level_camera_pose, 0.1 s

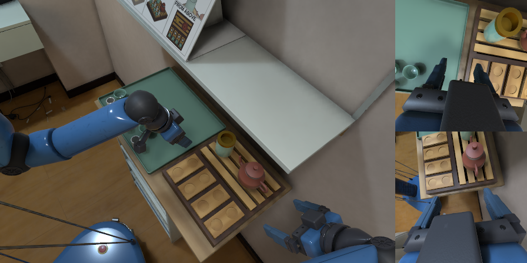R 240 614 175, -38 76 52, 81 0 59, 94. L -20 652 430, 37 89 26, 59 -1 -81, 60. Base. Camera 778, 4 83 56, 100 -5 0
R560654294462576552581500559094 L495663357537589526559499419060 B500500500

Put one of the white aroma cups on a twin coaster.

L484665360530593522560500420057
